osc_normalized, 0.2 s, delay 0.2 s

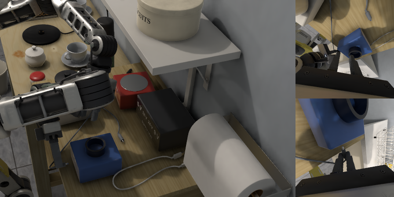R 239 -205 35, 0 -68 -73, 0 -73 68, 11. L 352 -148 145, -33 -31 -89, 63 -78 4, 29. Camera 130 -1008 954, 33 69 -64, 92 -38 6

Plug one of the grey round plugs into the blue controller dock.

[0.000, 0.000, 0.000, 0.000, 0.000, 0.000, 1.00, 0.036, -0.043, -0.106, -0.005, 0.030, 0.038, 0.47]
